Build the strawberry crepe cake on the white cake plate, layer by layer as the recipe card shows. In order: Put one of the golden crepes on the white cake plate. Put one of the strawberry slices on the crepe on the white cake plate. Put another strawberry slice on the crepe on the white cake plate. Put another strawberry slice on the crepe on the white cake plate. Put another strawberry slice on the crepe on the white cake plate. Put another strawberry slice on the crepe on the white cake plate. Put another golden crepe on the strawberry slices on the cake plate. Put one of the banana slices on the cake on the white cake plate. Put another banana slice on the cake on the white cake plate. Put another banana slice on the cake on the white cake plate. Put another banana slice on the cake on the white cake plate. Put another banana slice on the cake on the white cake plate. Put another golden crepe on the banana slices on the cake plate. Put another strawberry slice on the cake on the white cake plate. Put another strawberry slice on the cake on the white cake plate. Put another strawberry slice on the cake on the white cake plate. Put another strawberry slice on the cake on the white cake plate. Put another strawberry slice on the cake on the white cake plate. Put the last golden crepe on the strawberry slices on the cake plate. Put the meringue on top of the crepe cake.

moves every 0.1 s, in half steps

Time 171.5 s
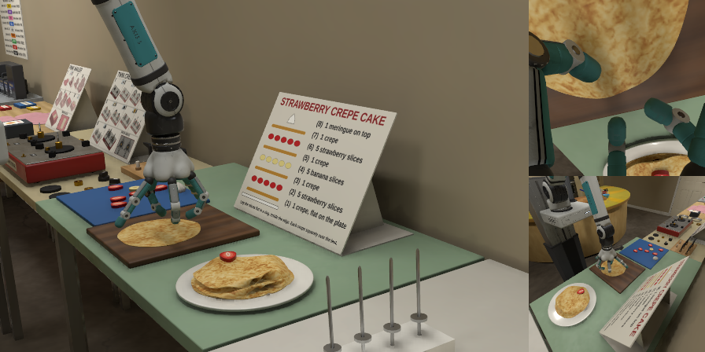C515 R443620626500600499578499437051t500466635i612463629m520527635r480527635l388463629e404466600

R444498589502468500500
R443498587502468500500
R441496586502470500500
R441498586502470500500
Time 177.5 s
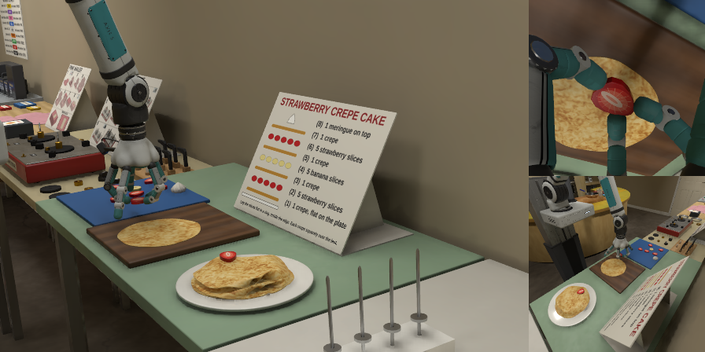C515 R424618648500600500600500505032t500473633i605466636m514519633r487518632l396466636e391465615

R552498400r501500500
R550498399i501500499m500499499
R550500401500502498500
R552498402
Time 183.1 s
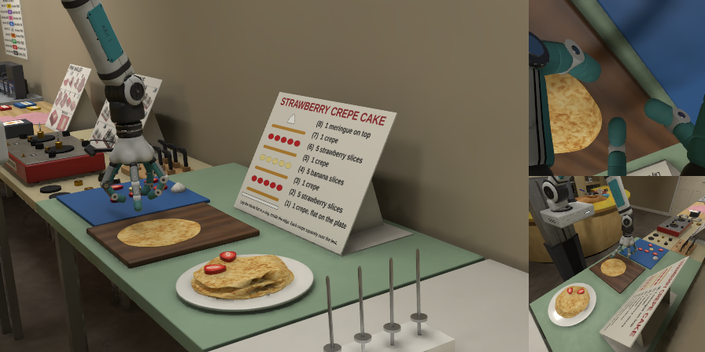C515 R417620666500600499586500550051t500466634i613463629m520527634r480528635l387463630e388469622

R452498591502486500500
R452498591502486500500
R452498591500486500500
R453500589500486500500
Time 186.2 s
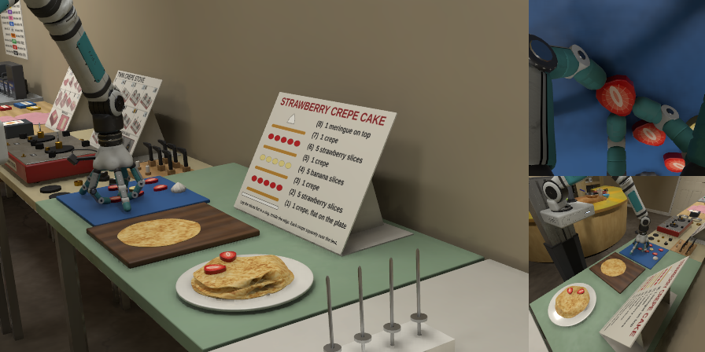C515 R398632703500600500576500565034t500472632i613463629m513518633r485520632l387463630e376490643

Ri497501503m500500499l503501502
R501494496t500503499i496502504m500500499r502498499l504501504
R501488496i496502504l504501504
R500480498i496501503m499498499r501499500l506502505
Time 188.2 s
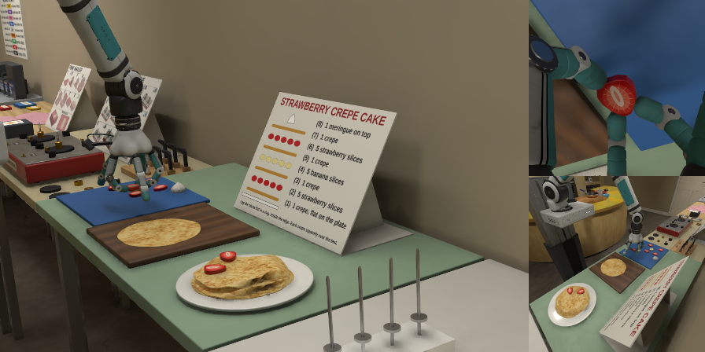C515 R416619678500600500576500565033t500473633i604466636m514518632r486519632l393465634e384474628

R564496409
R564498409
R564496409m499499500
R565498407
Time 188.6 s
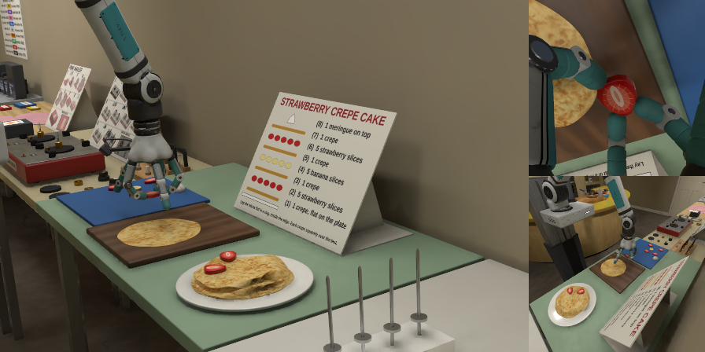C515 R430618659500600500576500565033t500473633i605466636m514518633r486519632l393465634e393470619

R564498409
R564498409
R564498409
R565500407
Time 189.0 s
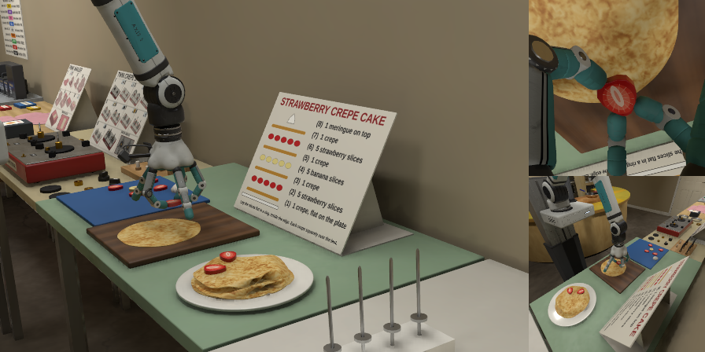C515 R444618640500600500576500565033t500473633i605466636m514518633r486519632l393465634e401469608

R564500409
R563502409
R563502409
R564498409
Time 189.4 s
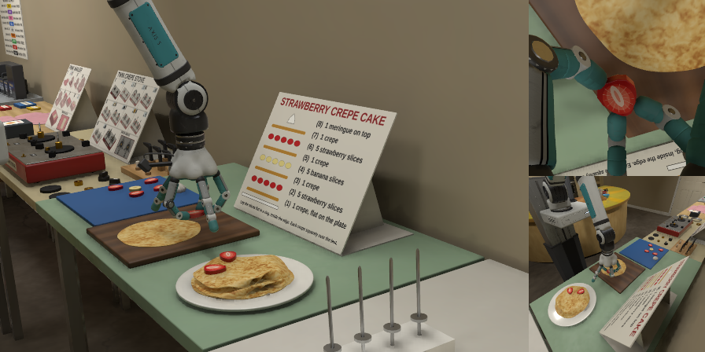C515 R458619620500600500576500565033t500473633i605466636m514518633r486519632l393465634e409470597

R568496410
R566498410
R564498409498500500500
R563498409
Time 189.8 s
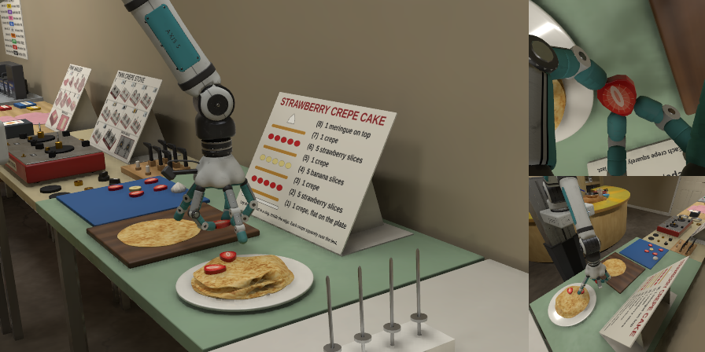C515 R471619603500600500576500565033t500473633i605466636m514518633r486519632l393465634e416472586

R562498411
R559502414
R556504417i501500499m498498498r500501500
R549512428
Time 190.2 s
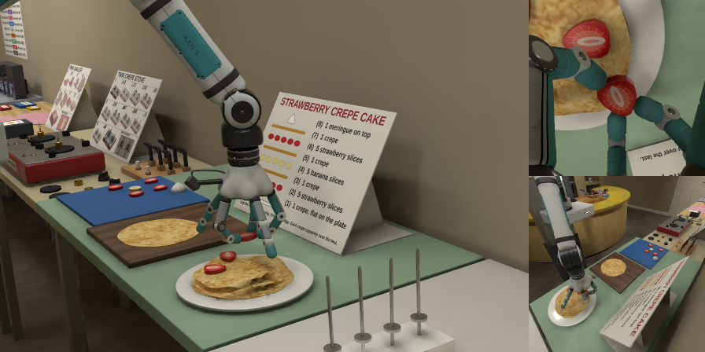C515 R486620582500600500576500565033t500473633i605466636m514518633r486519632l393465634e422477576

R540520442
R524528463
R511528482
R503516495
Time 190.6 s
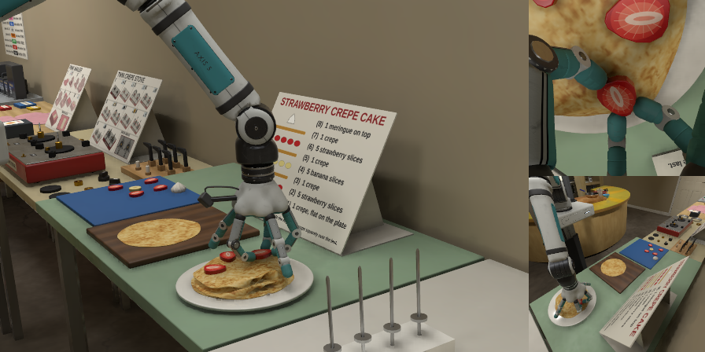C515 R491625575499600500576501565033t500473633i605466635m514518632r486520632l393465634e426484571

Rm499499500r501499500
hold
hold
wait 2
R496498501
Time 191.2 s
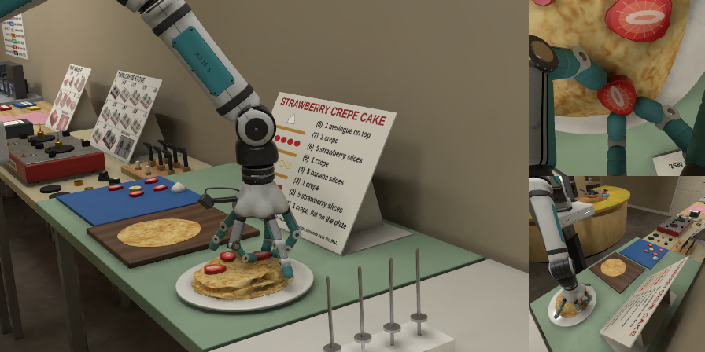C515 R491626575500600500576500565033t500473633i605466635m514519633r486519633l393465634e426485571

hold
hold
R498498501
hold
hold
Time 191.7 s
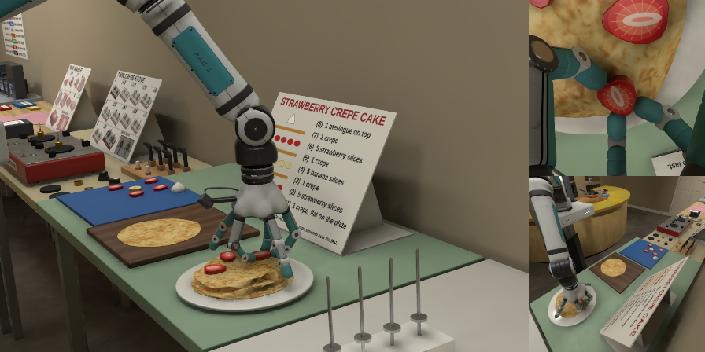C515 R491626575500600500576500565033t500473633i605466635m514519633r486519633l393465634e426484571

Rt500501500m500499500
R496500499t500499500m500501500r500501500
R496498499r499501500
R498492500t500499500m501501500
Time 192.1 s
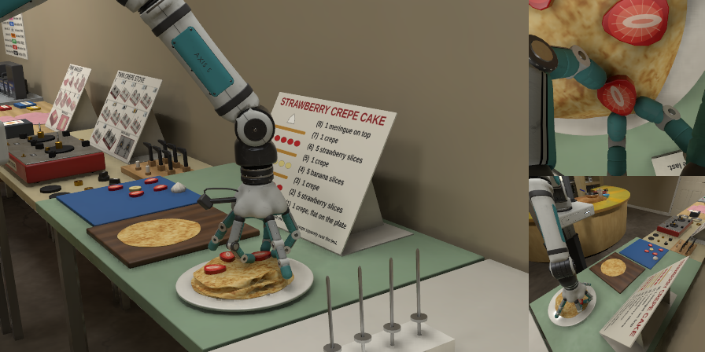C515 R491626575500600500576500565034t500472633i605466635m514519633r486520633l393465634e426484571

R495480503t500498500m501501500r499501500
R488472514t500497500m502503500r498503500
R471470542t500494503i503499498m505507501r496506501l498499498
R454476569t500494503i505498496m505507502r495507502l496499497
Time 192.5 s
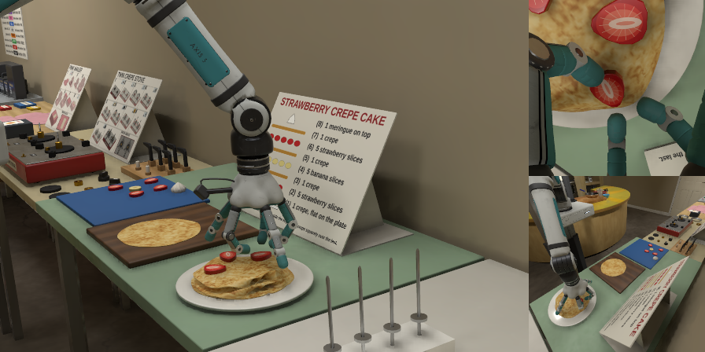C515 R488621579500600500576500565042t500469634i606466635m516522633r483523633l392465634e423480573

R443486585t500497502i505498496l496499496
R440494588i504499496l497499497
R440498588t500501499l497499498
R440498588i501500499
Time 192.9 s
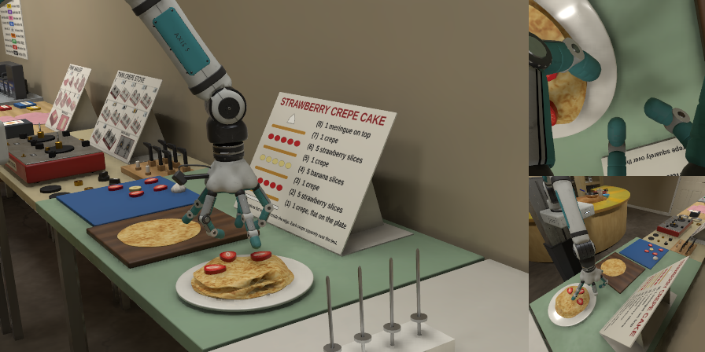C515 R476620598500600499576500565052t500466635i610464632m520527635r480528635l390464632e418474584

R440498588l497499497
R440496590i502499498
R440498590i504499496
R440498588
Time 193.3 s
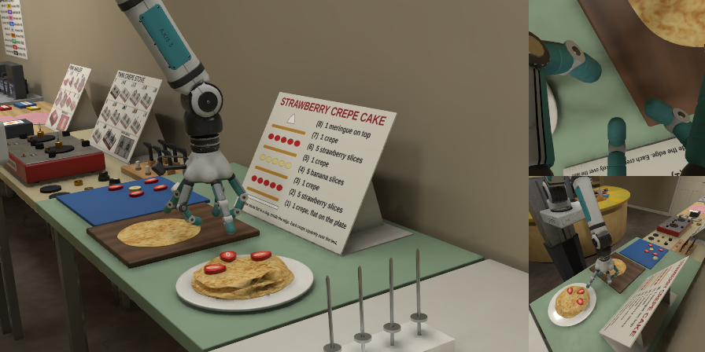C515 R463620618500600499576501565051t500467635i610465632m520527635r480528635l387463629e412472595

R442498588
R442498588i502499497
R443500587
R443500587
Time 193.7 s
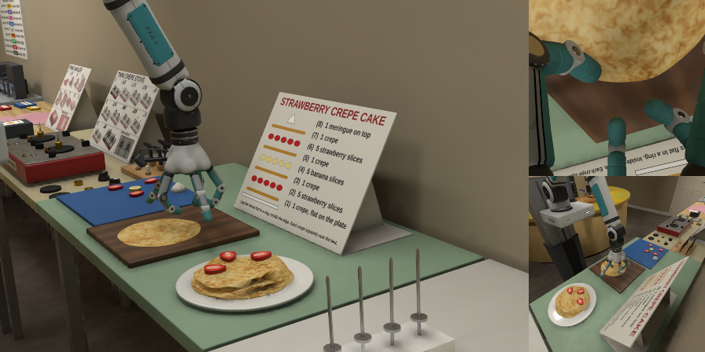C515 R451620638500600499576500565051t500467635i609465633m520527635r480528635l387463629e405471606

R440498590i502499498
R440496590i502499498
R442496590
R442498588
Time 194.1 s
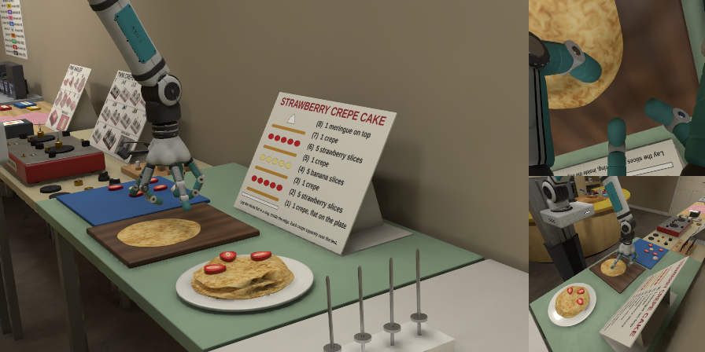C515 R438619658500600499576500565051t500467635i608465634m520527635r480528635l387463629e397473617

R440498588
R441498586
R443498587
R442498588
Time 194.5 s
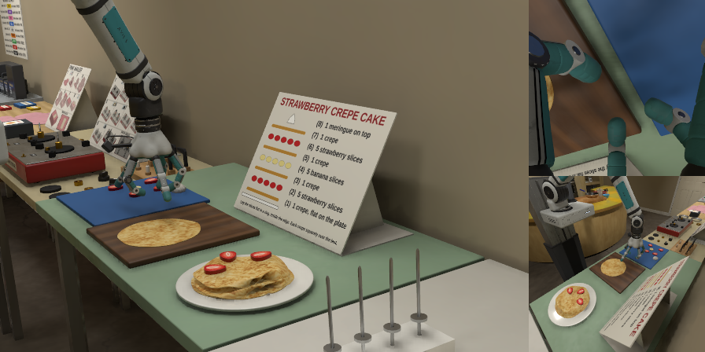C515 R425619678500600499576500565051t500467635i608465634m520527635r480528635l387463629e390476627

R442500588
R442498588
R442498588
R442498588
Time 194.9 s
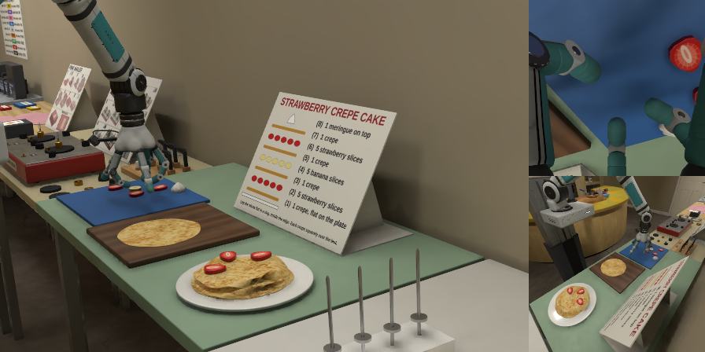C515 R413620698500600499576501565051t500467635i608465634m520527635r480528635l387463629e382482636

R443498587
R443496587
R443500585
R446506581
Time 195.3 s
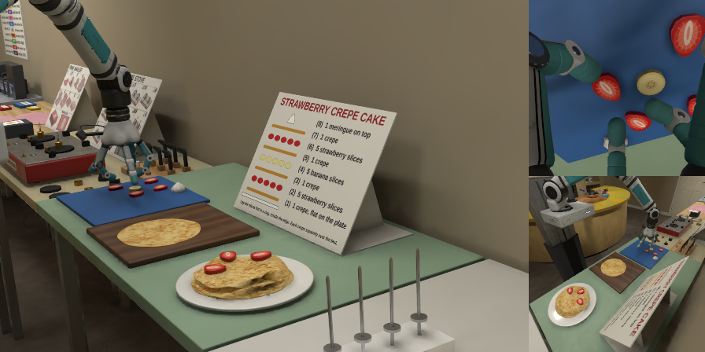C515 R402620715500600499576501565051t500467635i608465634m520527635r480528635l387463629e374491644

R451518572
R456530561
R472534538
R488530515
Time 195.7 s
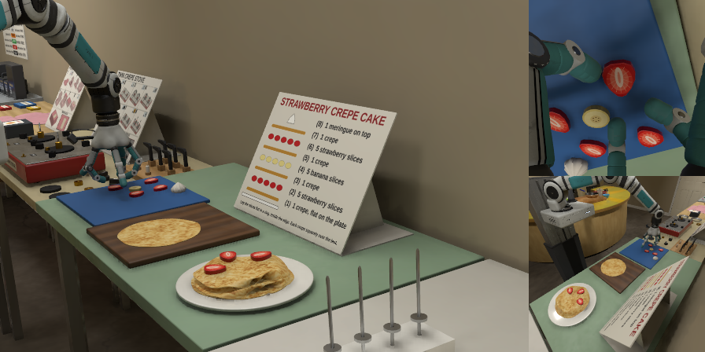C515 R391626731500600499576501565052t500467635i608465634m520527635r480528635l387463629e370505650

R497516503
hold
hold
hold
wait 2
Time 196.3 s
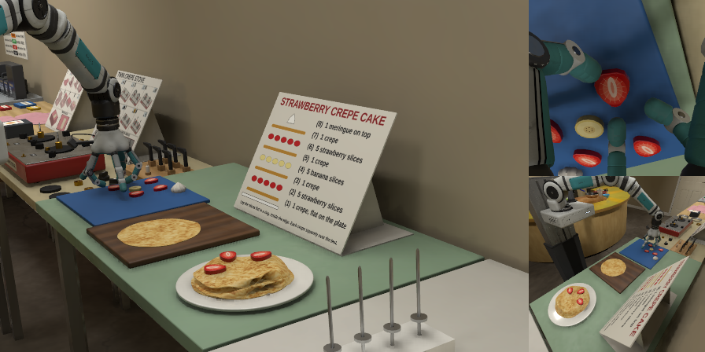C515 R391628732500600499576500565052t500467635i608465634m520527635r480528635l387463629e370507650

R501496494
hold
hold
hold
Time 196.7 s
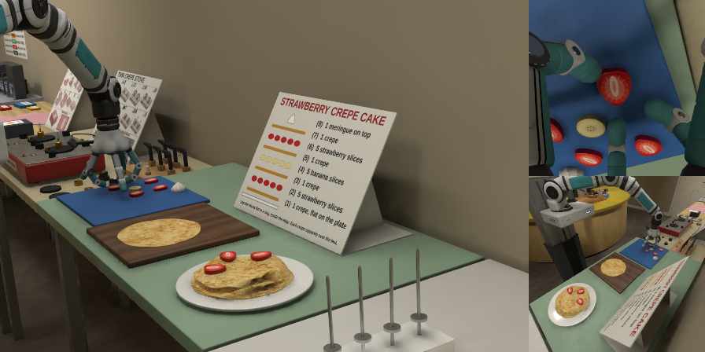C515 R391628731500600499576500565052t500467635i608465634m520527635r480528635l387463629e370507650

R501514496t500503498i505499495m498498498r502497498
R501528494t500505498m497496498r503496498
R501522494r503496498
R501506496m498497499r502497499
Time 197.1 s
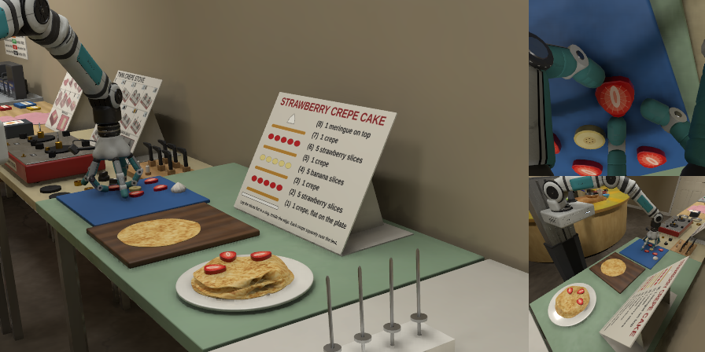C515 R391632731500600500576500565043t500471633i608465633m517524633r482524633l387463629e370510651

Rm498496500r503496500
Rm497496500r503496500
R499500498t500501500m497496500r503496500
Rt500503500m497496500r503496500
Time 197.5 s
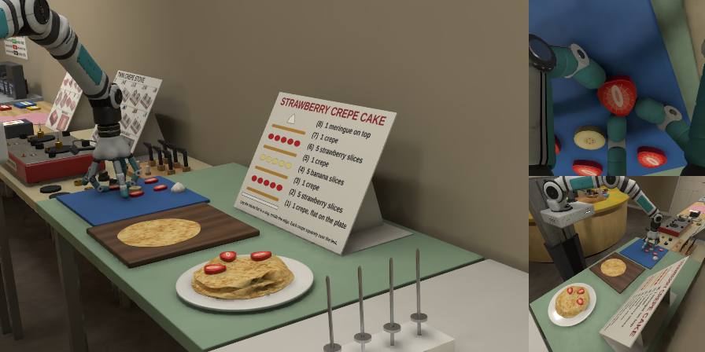C515 R391632731500600500576500565035t500472632i608465633m514519632r486520632l387463629e370510651

Rt500505500m497496500r503496500
Rt500501500m500500501r500500501
Rt500501499i503499497m499499499r501499499l503501502
Ri501499499l505502505
R501494496i500499500l506502505
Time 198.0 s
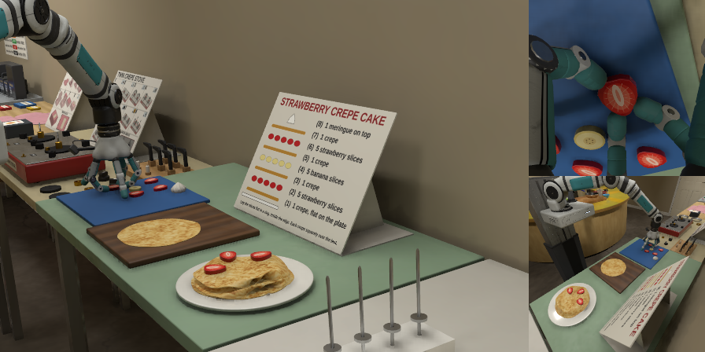C515 R391632731500600500576500565033t500473632i608465634m514519632r486519632l389464631e370510651

R501486496l506502505
R500480498t500502499i499500500
R499474496l504501503
R501466488
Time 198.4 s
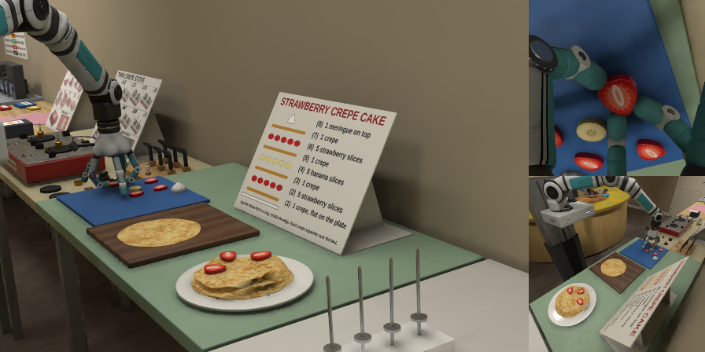C515 R391629731500600499576500565033t500473632i606465635m514519632r486519632l395466636e370507650

R506456483i496502503l503501502
R509464482
R506476485
hold
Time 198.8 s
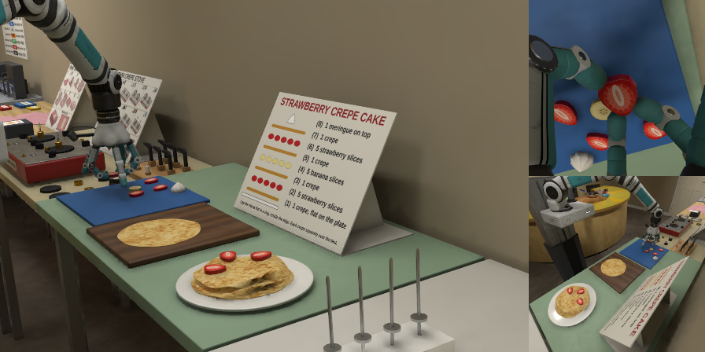C515 R393622728500600500576500565033t500473632i603467637m514519632r486519632l398467638e371500648

R501494496
hold
hold
R505488489
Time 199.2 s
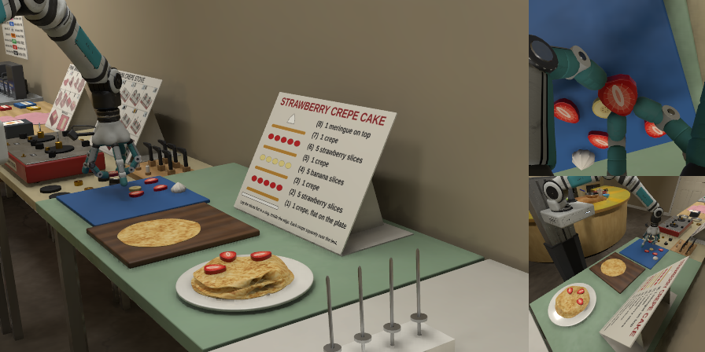C515 R393622728500600499576500565033t500473632i602467637m514519632r486519632l398467638e371499648

R513480474t500501499l499500500
R526482447l499500499
R536488423i501500499m500499499l499500499
R544492408l499500499
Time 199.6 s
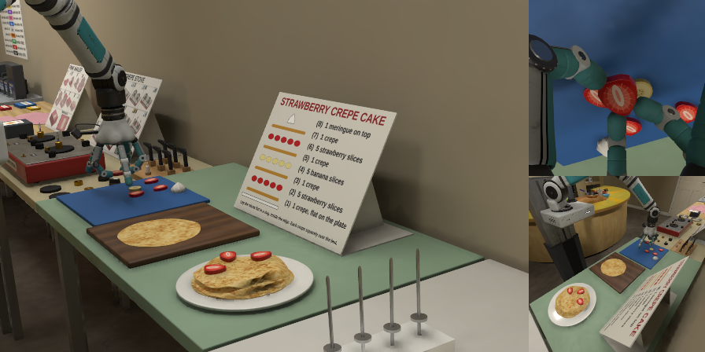C515 R399619715500600500576500565033t500473632i603467637m514519632r486519632l398467637e373490643

R547496405i502499499l498499499
R548498403t500501500i502499499l498499499
R548498403
R548496403
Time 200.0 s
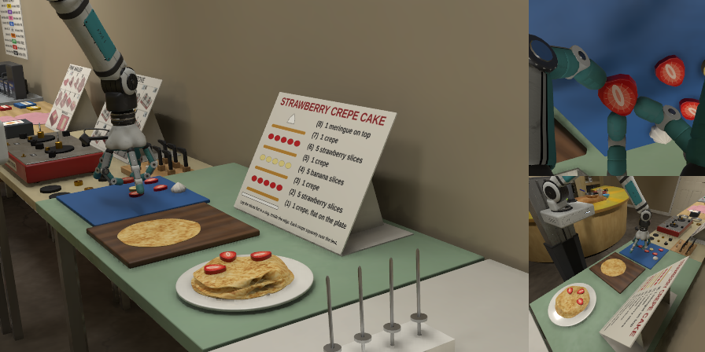C515 R410619695500600500576500565033t500473633i605466636m514518632r486519632l395466636e380480635

R548496401m499500500
R550498401
R549498403
R548498403
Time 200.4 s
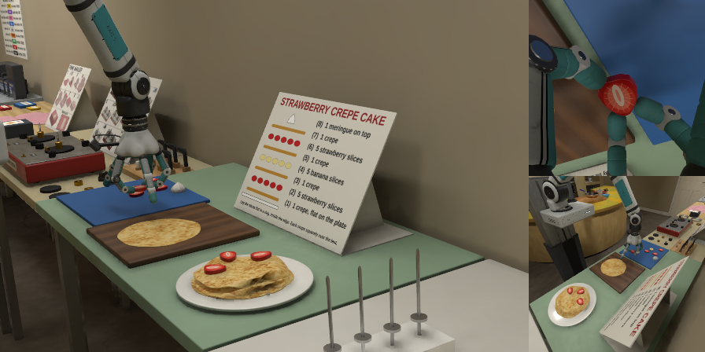C515 R420619674500600500576500565033t500473633i605466636m514519632r486519632l395466636e387473626

R548500401
R548500401
R548500403
R548498403
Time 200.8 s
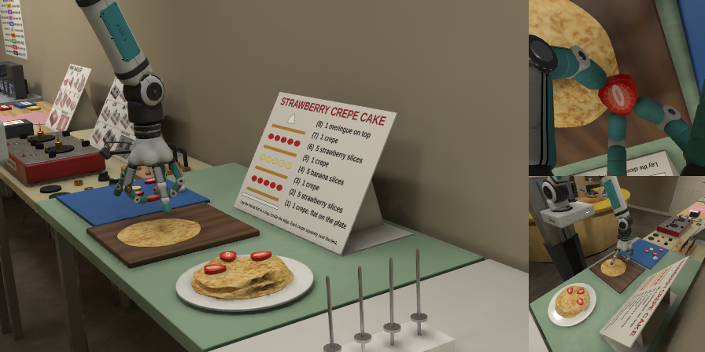C515 R430619655500600500576500565033t500473633i605466636m514519632r486519632l395466636e394469616

R548498403
R547498405
R547498405
R548498401
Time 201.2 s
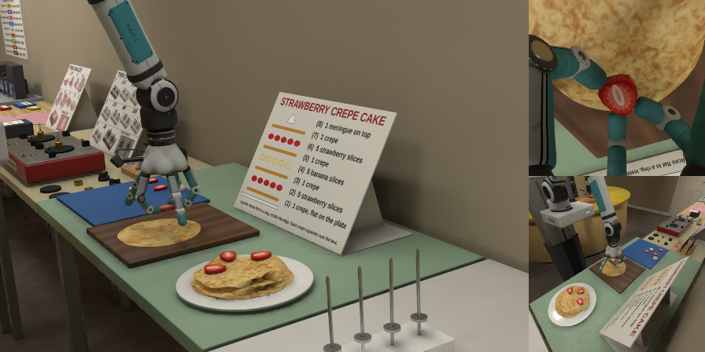C515 R441619632500600500576500566033t500473633i605466636m514519632r486519632l395466636e401466605

R548498401
R548498403
R548498403
R548496403
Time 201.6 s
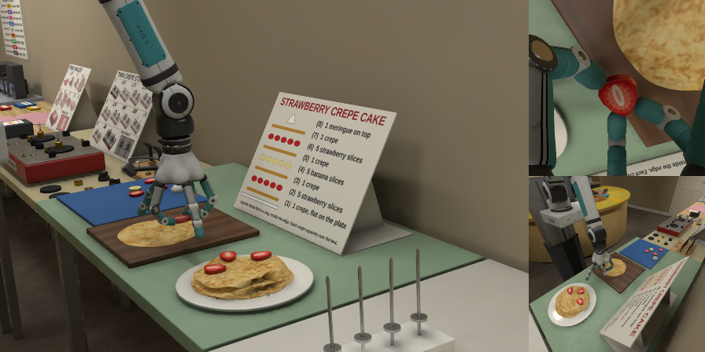C515 R452619611500600500576500565033t500473633i605466636m514519632r486519632l395466636e407466593

R548496403
R550498401
R548498401
R548498403
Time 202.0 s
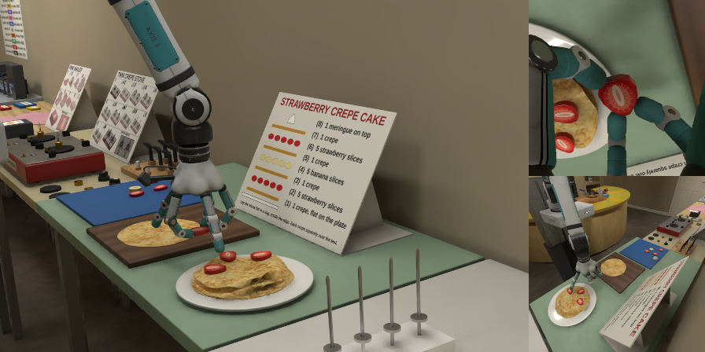C515 R463618590500600500576500565033t500473633i605466636m514519632r486519632l395466636e413467581

R546500402
R548500403i501500499m499499499r500500499l499500499
R547500405
R544504408
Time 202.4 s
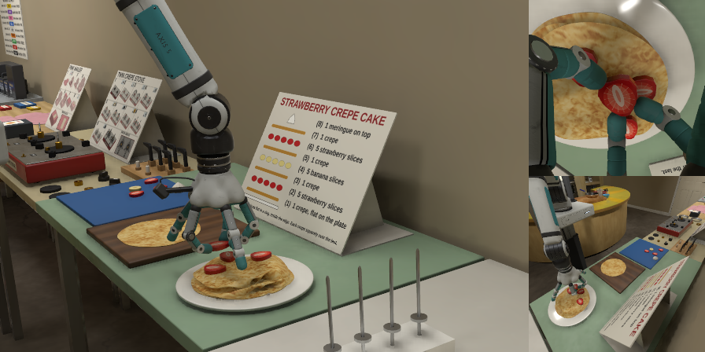C515 R473619569499600500576500566033t500473633i605466635m514519632r486519632l395466635e417470569

R541506413
R533514426
R526522440
R516528461
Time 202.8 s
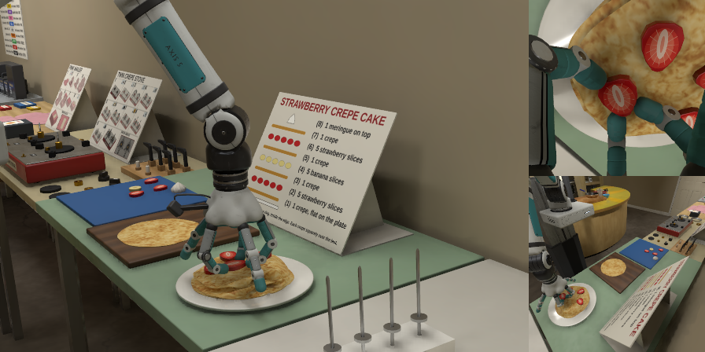C515 R480622555499600500576500565033t500473633i606466635m514519632r486519632l394466635e421476560

R507526481
R500514494
R498502500
hold
